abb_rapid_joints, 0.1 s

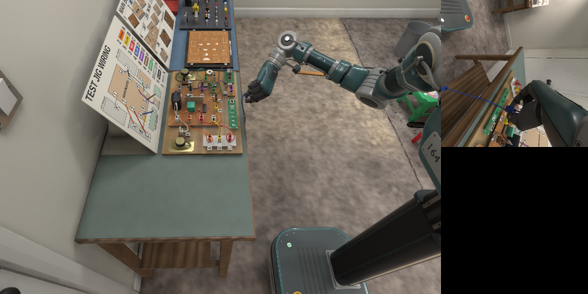R joints -18 33 45 85 -89 88 35, 358 -479 866, 72 -2 -69, 0 100 -2, 3, tips 16 34 124, 17 59 126, 7 45 63, -11 43 56, -22 42 51. Torso joints 776. Base. Camera 484 217 1550, -3 -57 -82, -100 2 1
MoveAbsJ [-17.8,33.1,44.7,84.9,-89.1,88.5,35.3], vmax, fine, tool0;
g_MoveTo 3.4;
Set_thumb [15.5,33.8,124.2];
Set_index [16.9,59.2,125.6];
Set_middle [6.6,45.1,62.9];
Set_ring [-10.6,42.9,55.7];
Set_little [-22.0,41.9,51.0];
Set_torso [776.4];
Set_base [0.0,0.0,0.0];

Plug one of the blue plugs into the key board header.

MoveAbsJ [-17.0,33.4,43.8,83.9,-89.3,88.0,35.1], vmax, fine, tool0;
g_MoveTo 0.0;
Set_thumb [17.5,47.7,119.6];
Set_index [18.1,43.9,119.6];
Set_middle [6.5,45.1,62.8];
Set_ring [-10.8,43.2,55.3];
Set_little [-21.2,41.1,51.7];
Set_base [0.0,-0.2,0.0];
